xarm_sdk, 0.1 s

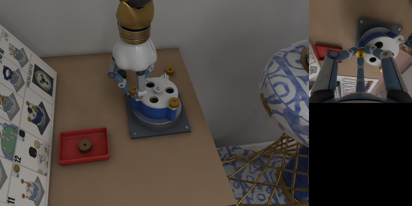R 520 -44 96, 1 1 -100, -95 33 -1, 19, tips 0 -17 145, 16 8 146, -15 9 146. Base. Camera 568 404 565, -14 -64 -75, -99 16 5
arm.set_servo_cartesian([520.3, -43.5, 96.3, -179.7, 0.4, -109.0])
arm.set_gripper_position(113)
arm.move_thumb(0.0, -17.3, 145.4)
arm.move_index(16.0, 8.2, 146.0)
arm.move_middle(-14.6, 8.8, 145.6)
base.move(0.0, 0.0, 0.0)

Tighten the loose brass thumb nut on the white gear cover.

arm.set_servo_cartesian([520.0, -44.3, 98.2, -179.7, 0.4, -120.7])
arm.set_gripper_position(34)
arm.move_thumb(0.0, -15.8, 144.9)
arm.move_index(13.5, 6.8, 145.1)
arm.move_middle(-12.7, 7.8, 144.7)
base.move(0.0, -0.1, 0.0)
